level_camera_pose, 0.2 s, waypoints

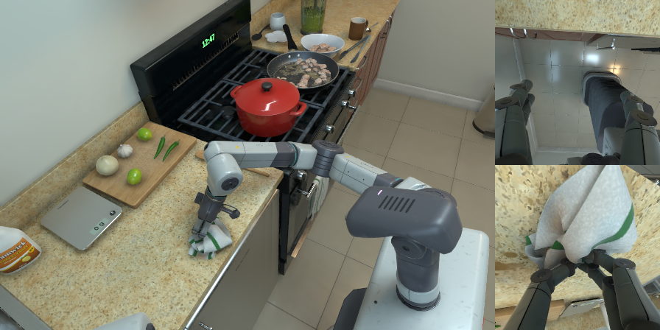R -192 797 496, -42 90 -10, -16 -19 -97, 0, tips 0 -1 145, 12 11 144, -12 7 149. L -169 637 85, 0 100 0, 51 0 86, 126, tips 0 75 145, 12 -74 147, -12 -74 147. Camera 1732, -5 73 68, 100 6 0
R452699374458590490484481403000t500500500i500500500m500500500 L458659271500600500551500586126t500500500i500500500m500500500

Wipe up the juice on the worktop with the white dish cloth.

R450699367458590490484481403000t500512494i500498500m500484493
